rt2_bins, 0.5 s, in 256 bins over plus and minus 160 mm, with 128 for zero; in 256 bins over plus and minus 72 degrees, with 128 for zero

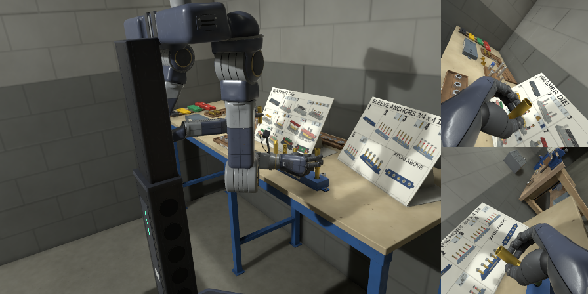R 441 -126 119, 99 -4 -12, -3 -100 2, 14, tips 15 32 124, 24 61 125, 6 61 126, -10 43 56, -22 42 51. L 471 268 204, 98 0 -19, -2 -100 -7, 15, tips 14 -32 124, 23 -63 125, 6 -62 125, -10 -42 58, -22 -41 52. Base. Camera -351 -905 595, 43 83 -35, 87 -49 -8

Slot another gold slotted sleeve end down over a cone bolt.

0 128 128 109 128 128 128 254 128 128 128 128 128 128 128 128 128 128 128 128 128 128 128 128 128 128 128 128 128 254 128 128 128 128 128 128 128 128 128 128 128 128 128 128 128 128 128 128
